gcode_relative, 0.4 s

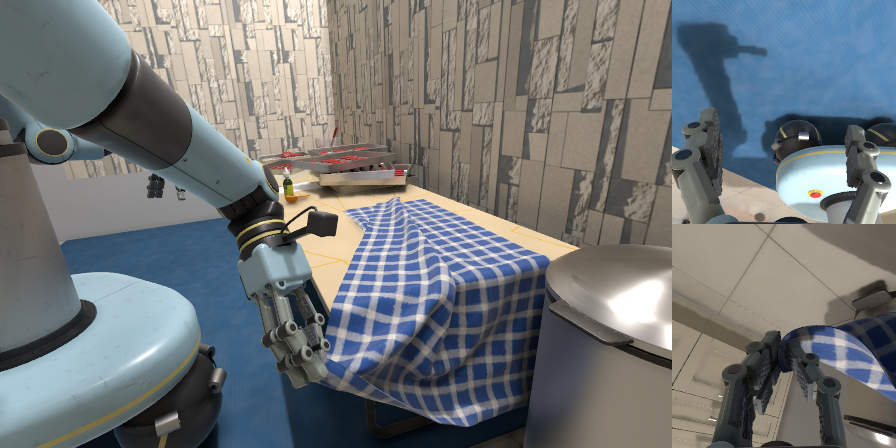R 78 -527 318, -33 -57 -75, 94 -14 -30, 6. L 465 241 359, -24 0 -97, 0 -100 0, 104. Camera -158 -704 582, 82 47 -32, 48 -88 -7

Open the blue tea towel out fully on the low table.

T1 G91 G1 X0.5 Y0.7 Z0.2 A0.0 B0.0 C0.0 S36.9
